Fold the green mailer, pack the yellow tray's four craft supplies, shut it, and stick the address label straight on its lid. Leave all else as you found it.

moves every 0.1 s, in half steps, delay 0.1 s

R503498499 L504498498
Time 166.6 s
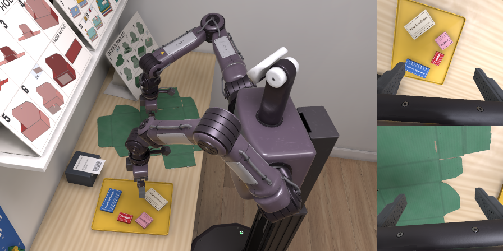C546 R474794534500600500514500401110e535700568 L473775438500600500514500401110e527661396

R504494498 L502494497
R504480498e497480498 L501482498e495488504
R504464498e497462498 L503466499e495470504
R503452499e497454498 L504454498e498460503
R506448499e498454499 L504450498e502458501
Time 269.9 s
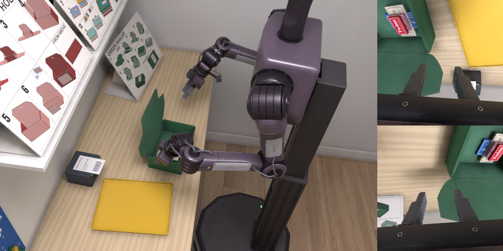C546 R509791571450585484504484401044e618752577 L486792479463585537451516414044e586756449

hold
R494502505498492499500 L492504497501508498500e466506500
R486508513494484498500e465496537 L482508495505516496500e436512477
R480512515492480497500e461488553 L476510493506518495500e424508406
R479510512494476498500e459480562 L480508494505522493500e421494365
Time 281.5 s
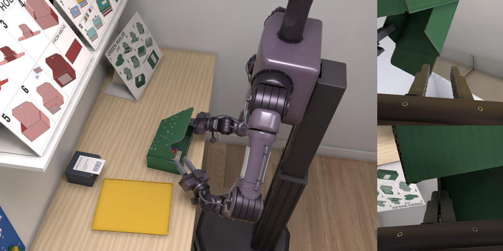C546 R506811548407521531466489406002e592754581 L506797483450485586420469448033e552736395

L494486515496532519500
L494486515496532519500
L497488515496532519500
L498488513495532521500
L496486512495532521500
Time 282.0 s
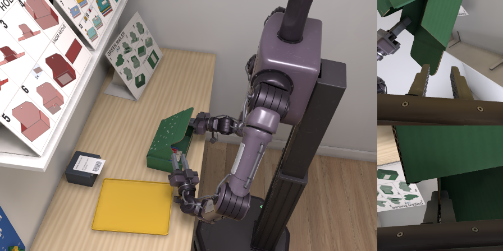C546 R506811548407521531466489406002e592754581 L504794486478482596416454472033e543734396

L496486512496532519500
L496488512496532519500
L498490510496530519500
L498490513495530521500
L501488523495532521500
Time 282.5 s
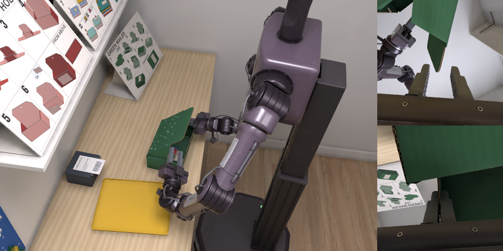C546 R506811548407521531466489406002e592754581 L503791489511484598422438498033e532729399

L503486534495530518497
L515490549496520512500
L524492563
L522494549499502502500
L511496520
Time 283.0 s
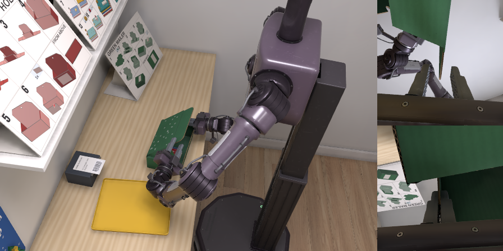C546 R506811548407521531466489406002e592754581 L506788501533490594432428516030e519724407

hold
L500498500500500500470
L502498501
hold
hold
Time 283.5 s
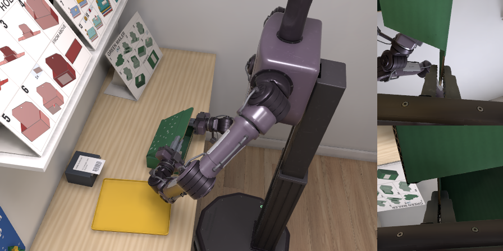C546 R506811548407521531466489406002e592754581 L506788502533490594433428516003e518724407

hold
hold
R502498501498500499514
hold
hold
R502500501500500500500
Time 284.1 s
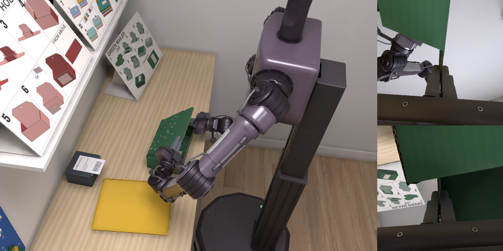C546 R506811548407521531466489406012e592754581 L506788502533491594433428517002e518724407

hold
hold
R515496496e513502502
R547488491503496499500e547500506 Le497506508
R575480494506492495500e574492520
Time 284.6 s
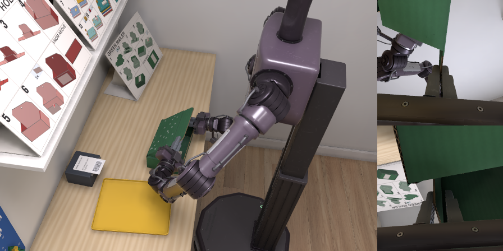C546 R506811548407521531467489406016e593754581 L506788502533491594433428517002e518724407

R580478507505490489500e579478540
R564480527504492481495e570466556
R539484546501492474500e557452572
R516484555497492469493e538442578
R500482549497492466500e515440576
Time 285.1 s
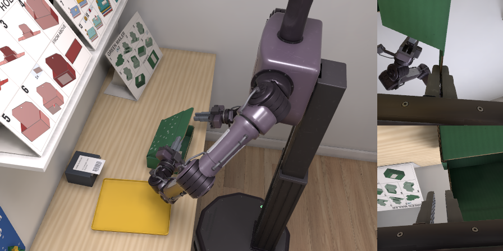C546 R523806552409534524473497404015e612747594 L506788502533491594433428517002e518724408

R489480536494492467500
R476476525490494466500
R468474514490496466500
R463472508488496468500
R465474505489496470503
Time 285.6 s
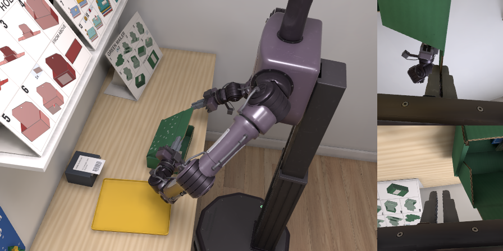C546 R517800562426565515479498402008e610729613 L506788502533491594433428517002e518724408

R472478505491498474503
R479482502493498478503
R480484501494498481503
R478486497493496483492
R480488494492496480500
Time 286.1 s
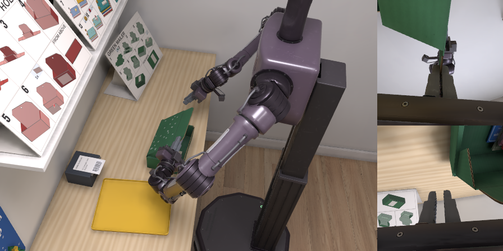C546 R509794563441580508480495402011e607726616 L506788502533491594433428517002e518724408

R482488495493498478500
R483488493493498478500e455562449
R478494480492498477500e422562441
R472498463489498473500e389550440
R470502448491498472500e371524447
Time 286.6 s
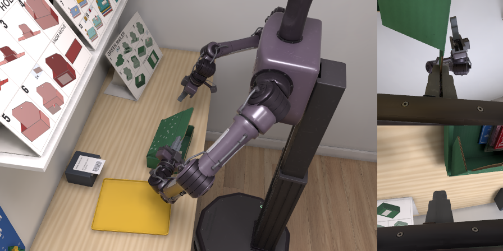C546 R503791560457590501480492402000e591741603 L506788502533491594433428517002e518724408

R472506435491498474500e365482477
R474512428493498475500e369452496
R475520431493498475500e379448484
R473526420491500474500e389458460
R481542436492500480500e420470461
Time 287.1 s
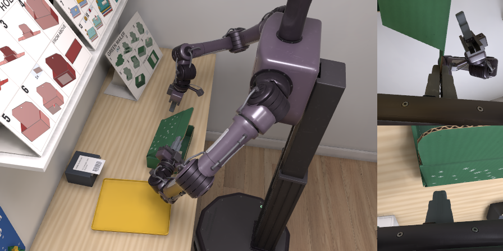C546 R495794544477597494479489403000e564734599 L506788502533491594433428517002e518724408

R493560468497500491500e461480485
R503552492e487490498 L504502501503500509500
R506524502 L508508498506500523500
R504506501497498501500 L511512498509500533500
R506504499 L511514498509500536500
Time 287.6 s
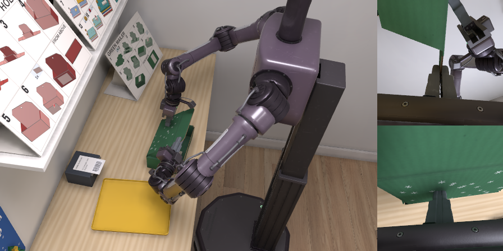C546 R492805535487599491478488403000e553729595 L507789502534492594441420515002e517724409

R504504498500500500500 L509512497511498537500
L508512498510498538500
R507502500 L508512498510500538500
R507502500 L507512500510500538500
L507514500510498538500
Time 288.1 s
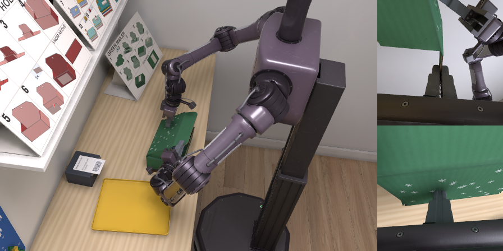C546 R493806535487599491478488403000e553730595 L510793501536496593468406508002e515724411

R506502499 L507514500510498538500
R506504499 L506514502510498538500
R506504499 L504514501511498537500
R506504499 L504514501511498537500
R506504499 L503514502510498538500
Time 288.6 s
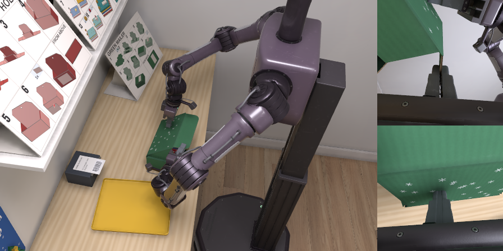C546 R493807535487599491478488403000e554730595 L511798501537500593502400500002e514725414

R506504499 L503514502510498538500e501504506
R506506499 L503514502511500537500e504506501
L503514502509500536500e504506501
R506506499 L501512503510500538500e503504502
L501512503510500538500e502506504
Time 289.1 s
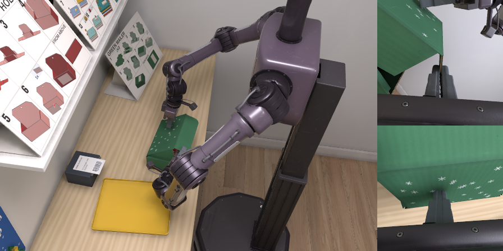C546 R493807534487599491478488403000e554730595 L511802500536505593535407492002e514725416

R506506499 L501512503510500538500e502506504
L499510504511500537500e501506506
R504506501 L499510504509500536500e502506504
L498510503508500537500e502506504
L497510505510500538500e503506502
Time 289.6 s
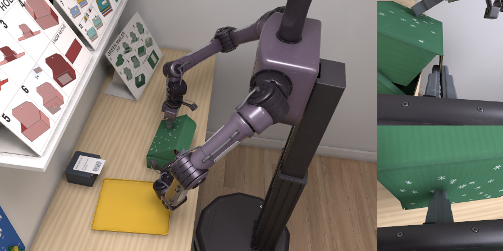C546 R494808534487599491478488403000e554730595 L510807501533510594566427484002e514726416

R506506499 L498510503510502538500e504508501
R507506500 L497510505510502538500e503510509
R507508500 L498512503508500537500
R507508500 L501514503509500536500
R508510498 L501514503508500530500
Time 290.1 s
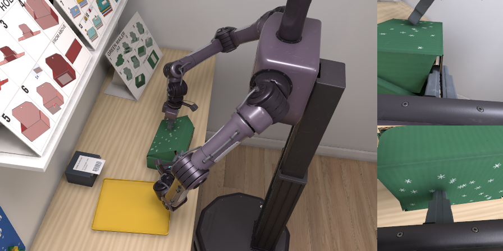C546 R495809534487599491478488403000e555731595 L509811501529513595587454480002e515728418

R508512498 L503516502507500525500
R508514498 L507520500505500518500e517522504
R507514500 L509520501504500515500
R504512501 L509514501
hold
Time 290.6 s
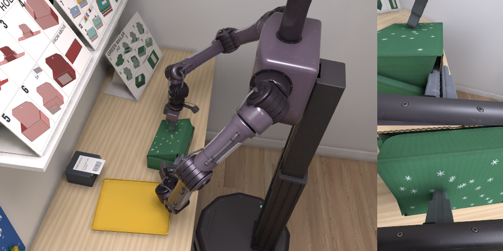C546 R496811534487599491478488403000e556732595 L509816501527513596593471478002e518733419

R502504501 L503500502501502503500
hold
L502498501499502502514
L503498502499502502508
hold
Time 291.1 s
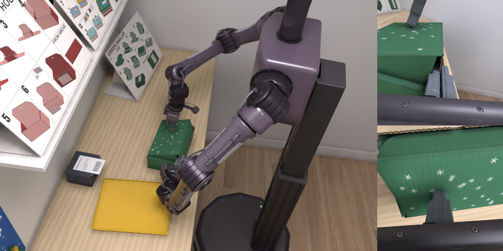C546 R496812534487599491478488403000e556732595 L510817501527513596594473478002e519734420

hold
hold
L502500501499500502500
hold
L501498496
